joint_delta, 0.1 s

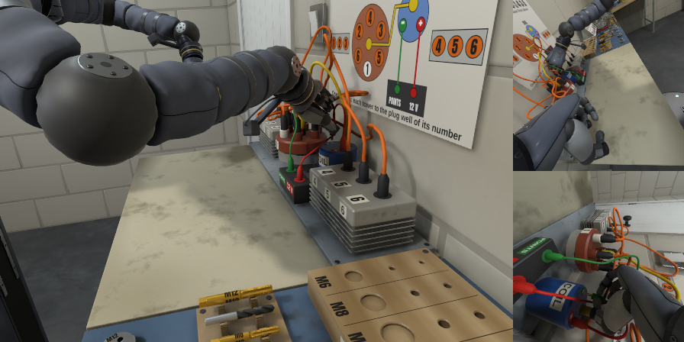R joints 54 35 -65 90 51 -33 -51, 663 -85 128, 76 -4 -65, 5 100 0, 0, tips 19 36 108, 19 57 109, 6 45 62, -10 43 56, -22 41 51. L joints 90 76 -108 116 115 -48 -42, 393 242 142, -16 -6 -98, -34 94 0, 11, tips 17 -29 106, 18 -65 107, 7 -44 74, -10 -40 66, -22 -39 59. Torso joints 786. Base. Camera 372 -721 321, 18 91 -37, 98 -21 -6

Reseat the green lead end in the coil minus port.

R502491496484504505493501t503525481i505478483m500500500r500500500l501499501 L499499500498501500498501t500500500i500500500m500500499l500500500 B500500500
